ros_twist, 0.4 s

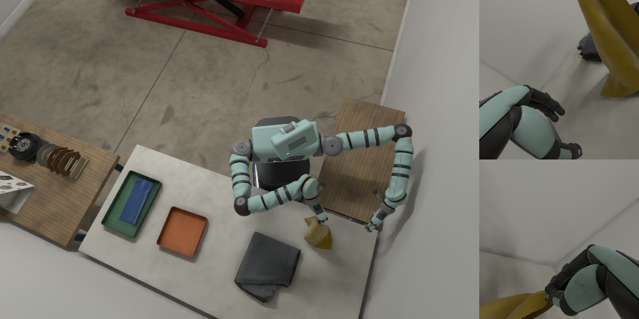R 471 117 322, 31 11 -94, 89 31 33, 0, tips 12 29 103, 17 34 102, 4 34 103. L 477 373 176, 17 -11 -98, -78 59 -20, 43, tips 12 -11 104, 18 -67 105, 4 -67 105. Base. Camera 631 -132 1580, -36 -7 -93, 5 99 -10

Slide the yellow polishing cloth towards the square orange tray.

right_twist: {linear: {x: -0.009, y: -0.086, z: 0.120}, angular: {x: 0.02, y: -0.06, z: 0.04}}
right_gripper: {position: 0.000}
right_thumb: {thumb_x: 0.000, thumb_y: 0.000, thumb_z: 0.000}
right_index: {index_x: 0.000, index_y: 0.000, index_z: 0.000}
right_middle: {middle_x: 0.000, middle_y: 0.000, middle_z: 0.000}
left_twist: {linear: {x: -0.012, y: -0.024, z: 0.057}, angular: {x: -0.06, y: -0.05, z: -0.04}}
left_gripper: {position: 0.043}
left_thumb: {thumb_x: 0.000, thumb_y: 0.000, thumb_z: 0.000}
left_index: {index_x: 0.000, index_y: 0.000, index_z: 0.000}
left_middle: {middle_x: 0.000, middle_y: 0.000, middle_z: 0.000}
cmd_vel: {linear: {x: 0.000, y: 0.000}, angular: {z: 0.000}}
